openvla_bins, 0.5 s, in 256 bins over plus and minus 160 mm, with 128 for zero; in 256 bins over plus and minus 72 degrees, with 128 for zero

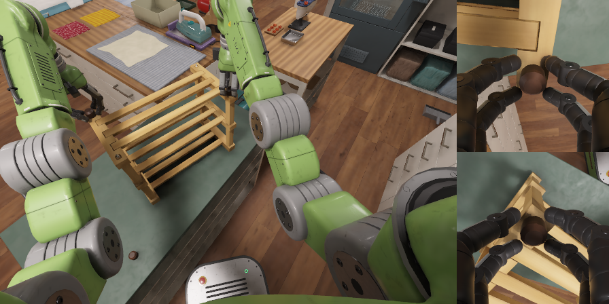R 8 -212 678, 0 54 84, -18 83 -54, 22, tips 19 -19 147, 18 19 147, -18 19 146, -18 -19 147. L -428 -124 621, 0 55 84, -72 58 -38, 22, tips 18 19 147, 18 -19 146, -18 -19 146, -18 19 147. Base. Camera 802, 0 -55 -84

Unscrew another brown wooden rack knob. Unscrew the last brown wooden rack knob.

127 128 128 128 183 215 44 128 128 128 128 128 128 128 128 128 128 128 128 128 127 128 128 184 214 46 128 128 128 128 128 128 128 128 128 128 128 128 128 128 128
